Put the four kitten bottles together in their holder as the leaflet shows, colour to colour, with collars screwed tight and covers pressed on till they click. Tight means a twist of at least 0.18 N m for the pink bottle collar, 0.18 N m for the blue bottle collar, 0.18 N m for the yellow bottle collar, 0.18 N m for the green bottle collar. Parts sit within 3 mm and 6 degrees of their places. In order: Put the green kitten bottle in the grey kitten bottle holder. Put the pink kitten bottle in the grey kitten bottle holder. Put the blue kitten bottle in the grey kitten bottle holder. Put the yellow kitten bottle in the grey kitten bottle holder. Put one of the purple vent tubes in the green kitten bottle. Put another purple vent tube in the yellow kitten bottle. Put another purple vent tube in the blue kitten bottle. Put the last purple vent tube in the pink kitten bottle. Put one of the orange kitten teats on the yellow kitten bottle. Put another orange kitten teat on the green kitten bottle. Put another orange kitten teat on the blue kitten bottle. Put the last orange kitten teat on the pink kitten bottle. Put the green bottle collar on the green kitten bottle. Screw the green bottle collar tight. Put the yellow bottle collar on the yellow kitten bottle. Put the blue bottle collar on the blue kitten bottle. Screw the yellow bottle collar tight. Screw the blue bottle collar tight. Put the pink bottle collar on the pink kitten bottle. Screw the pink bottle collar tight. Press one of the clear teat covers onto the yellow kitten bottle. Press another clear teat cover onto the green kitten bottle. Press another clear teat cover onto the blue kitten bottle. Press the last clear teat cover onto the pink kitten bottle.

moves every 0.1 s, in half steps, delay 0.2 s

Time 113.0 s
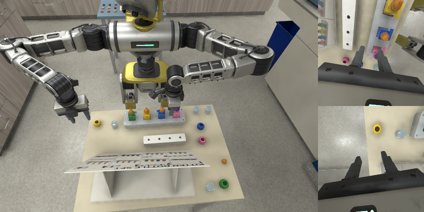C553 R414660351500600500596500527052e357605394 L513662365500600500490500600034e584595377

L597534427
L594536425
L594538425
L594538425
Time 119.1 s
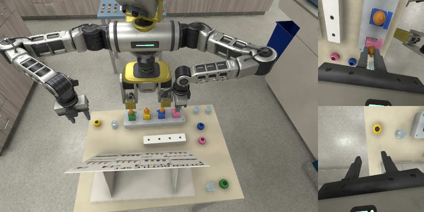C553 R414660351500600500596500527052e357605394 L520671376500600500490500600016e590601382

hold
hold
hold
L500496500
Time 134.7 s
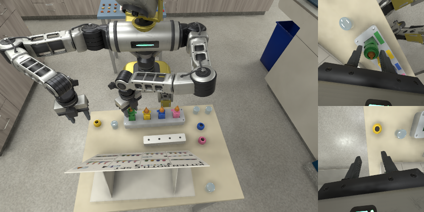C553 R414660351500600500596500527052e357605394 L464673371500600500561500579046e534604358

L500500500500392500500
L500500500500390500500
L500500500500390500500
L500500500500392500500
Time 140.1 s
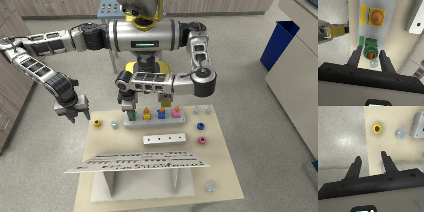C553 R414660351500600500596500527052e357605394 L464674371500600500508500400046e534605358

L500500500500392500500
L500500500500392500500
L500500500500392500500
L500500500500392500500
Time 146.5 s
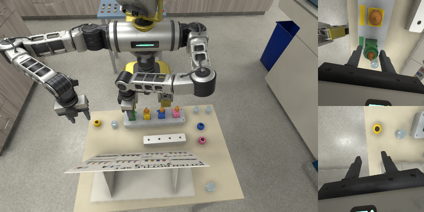C553 R414660351500600500596500527052e357605394 L464674371500600500502500400046e534605358

L500498500500394500500
L500500500500392500500
L500500500500392500500
L500500500500392500500
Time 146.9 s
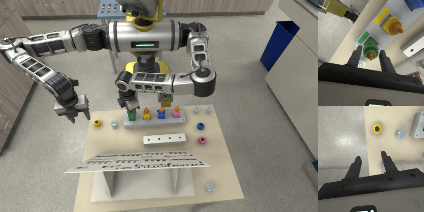C553 R414660351500600500596500527052e357605394 L464674371500600500564500423046e534605358

L500500500500392500500
L500500500500390500500
L500500500500390500500
L500500500500392500500e500494500
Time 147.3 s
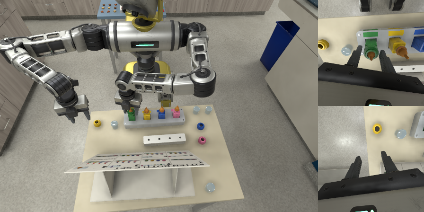C553 R414660351500600500596500527052e357605394 L464674371500600500600500492046e534605358

L500500500500392500500
L500500500500392500500
L500500500500392500500
L500500500500390500500
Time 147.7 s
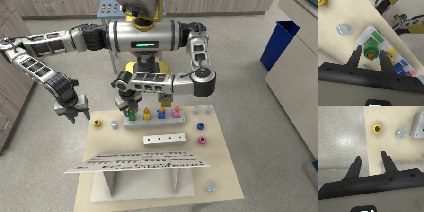C553 R414660351500600500596500527052e357605394 L464674371500600500575500566046e534605358

L500500500500390500500
L500500500500392500500
L500500500500392500500
L500500500500392500500
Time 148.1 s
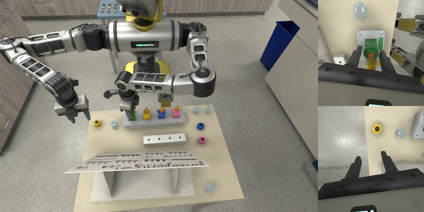C553 R414660351500600500596500527052e357605394 L464674371500600500505500600046e534605358

L500500500500392500500
L500500500500390500500
L500500500500390500500
L500500500500392500500e500494500
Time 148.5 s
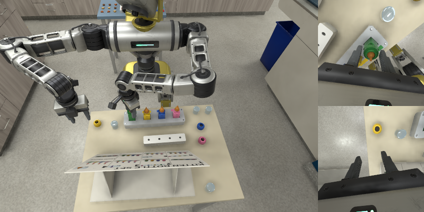C553 R414660351500600500596500527052e357605394 L464674371500600500432500574046e534606358

L500500500500404500500
L500500500500424500500
L500500500500452500480
L500500500500478498500
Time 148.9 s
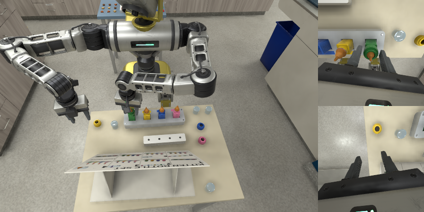C553 R414660351500600500596500527052e357605394 L464674371500600500400500506046e534605358

hold
hold
L500500500500520502500
L500500500500552502500
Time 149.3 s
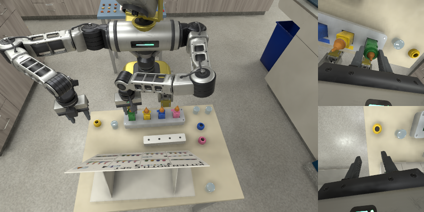C553 R414660351500600500596500527052e357605394 L464674371501600500401501483035e533605358

L500502500500582500500
L500500500500600500500
L500500500500608500500
L500500500500610500500
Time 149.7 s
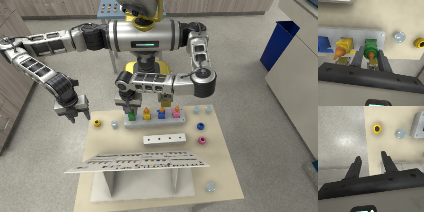C553 R414660351500600500596500527052e357605394 L464674371500600500401500517035e534605358

L500500500500610500500
L500500500500610500500
L500500500498612500500
L502500500498612500500
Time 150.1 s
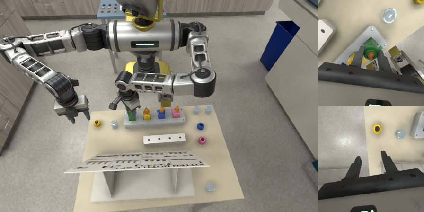C553 R414660351500600500596500527052e357605394 L464674371500600500443500582035e534605358

L502500498500610500500
L502500498500610500500
L500500498498610500500
L500500498498610500500
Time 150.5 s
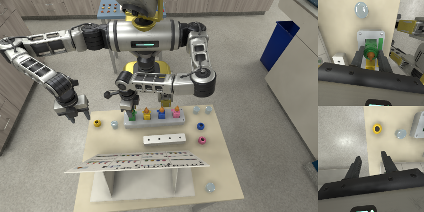C553 R414660351500600500596500527052e357605394 L464674371500600500521500598035e534605358

L500500498498612498500
L500500498498612500500
L500502498500610500500
L500500498500610500500
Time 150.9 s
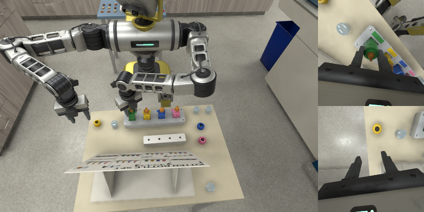C553 R414660351500600500596500527052e357605394 L464674371500600500586500552035e534605358

L500500500498608500500
L500502500498602500500
L500502500500586500500
L500500498500564500500
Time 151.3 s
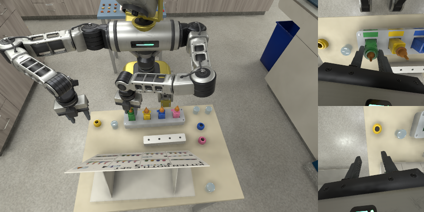C553 R414660351500600500596500527052e357605394 L464674371500600500597500474035e534605358

L500502498500544500500
L500502500500534500500
L500502500500532500500
L500502500500532500500
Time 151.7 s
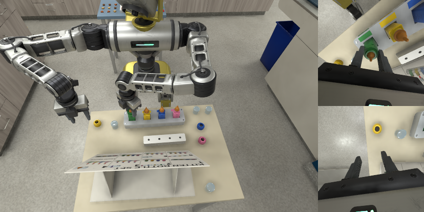C553 R414660351500600500596500527052e357605394 L464674371500600500572500431035e534605358

L500502500500530500500
L500502500500530500500
L498502500500530500500
L498502500500530500500
